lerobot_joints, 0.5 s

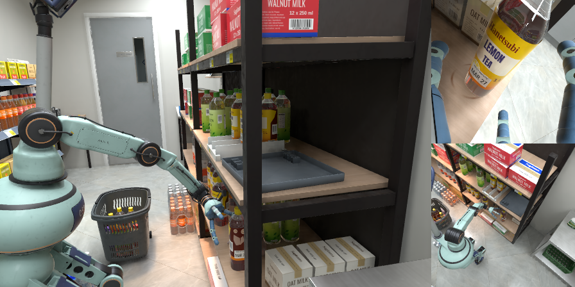R joints -20 98 33 102 -81 50, 583 -7 594, 27 -91 -31, -96 -29 1, 142, tips 0 -82 147, 71 41 147, -71 41 147. Torso joints 221. Base. Camera 292 -1009 1204, 24 94 -24, 97 -26 -4
{"j1.pos": -20.0, "j2.pos": 98.3, "j3.pos": 33.1, "j4.pos": 101.7, "j5.pos": -80.8, "j6.pos": 50.0, "grip.pos": 100, "thumb_x.pos": 0.0, "thumb_y.pos": -82.3, "thumb_z.pos": 146.6, "index_x.pos": 71.0, "index_y.pos": 40.9, "index_z.pos": 146.9, "middle_x.pos": -70.7, "middle_y.pos": 40.9, "middle_z.pos": 146.8, "t1.pos": 221.1, "forward.pos": 0.0, "left.pos": 0.0, "turn_left.pos": 0.0}

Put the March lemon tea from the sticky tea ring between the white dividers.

{"j1.pos": -16.8, "j2.pos": 96.5, "j3.pos": 37.1, "j4.pos": 99.2, "j5.pos": -78.0, "j6.pos": 51.8, "grip.pos": 100, "thumb_x.pos": 0.0, "thumb_y.pos": -82.3, "thumb_z.pos": 146.6, "index_x.pos": 71.6, "index_y.pos": 41.2, "index_z.pos": 146.5, "middle_x.pos": -69.8, "middle_y.pos": 41.1, "middle_z.pos": 147.0, "t1.pos": 221.0, "forward.pos": 0.1, "left.pos": -0.1, "turn_left.pos": 0.0}
